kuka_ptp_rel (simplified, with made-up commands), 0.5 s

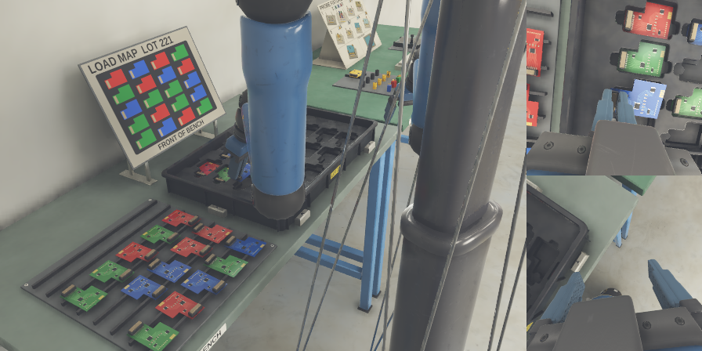R joints 51 -12 121 10 -86 -23, 341 -474 114, 39 -20 -90, -45 -89 0, 94. L joints -30 -1 106 -15 -90 45, 457 61 83, 34 10 -93, 29 -96 1, 10. Torso joints 799. Base. Camera -479 665 729, 69 -51 -51, -62 -79 -4

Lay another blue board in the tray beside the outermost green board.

R: PTP_REL {A1 0.04, A2 0.14, A3 -0.21, A4 0.03, A5 0.01, A6 -0.04}
L: PTP_REL {A1 -1.36, A2 1.22, A3 -3.85, A4 -0.86, A5 1.63, A6 3.52}
L: GRIP(0.0)
